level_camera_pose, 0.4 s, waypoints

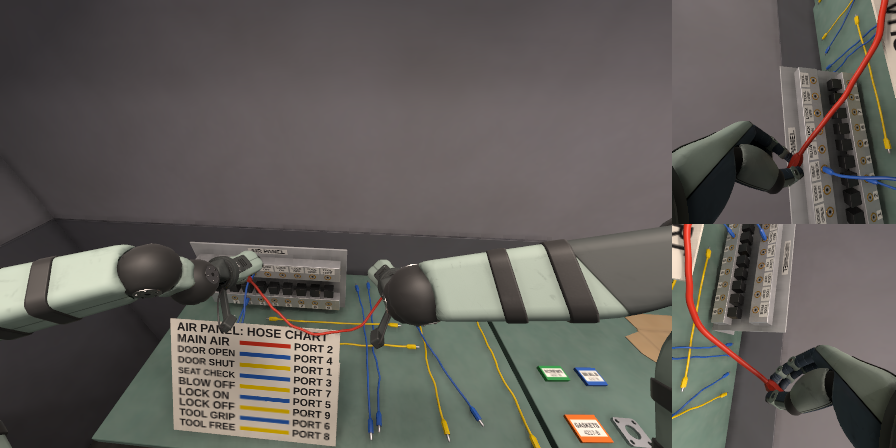R 125 420 344, 46 81 35, -53 -7 85, 9, tips 12 27 105, 20 48 106, 5 50 105, -8 36 47. L -219 423 379, -38 82 43, -66 9 -75, 4, tips 14 -26 104, 13 -48 106, 5 -38 52, -9 -36 47. Base. Camera 1595, 0 58 82, 100 0 0
R531605336546581535447493585009t500500500i500500500m500500500r500500500 L445606345462582543434509425004t500500500i500500500m500500500r500500500 B500500500

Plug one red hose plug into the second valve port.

R531605336546581535447493585000t502512497i498493497m500497499 L445606345463582543434509425000t501490497i502511496m500500501 B515612500
